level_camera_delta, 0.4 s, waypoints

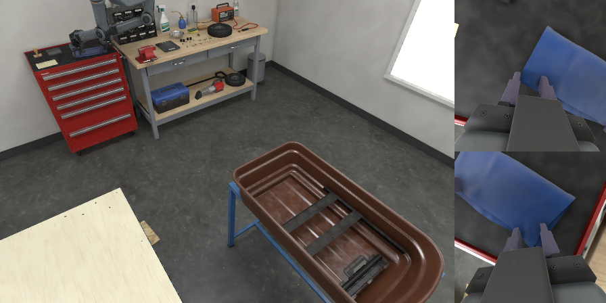R -1078 1062 2469, -48 85 19, 38 0 93, 39. L -1265 1062 2370, -36 85 37, 72 0 70, 39. Base. Camera 2049, 0 68 74, 100 0 0

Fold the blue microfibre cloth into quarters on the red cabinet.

R497461512500498498500 L515461504503505501500 B500500500
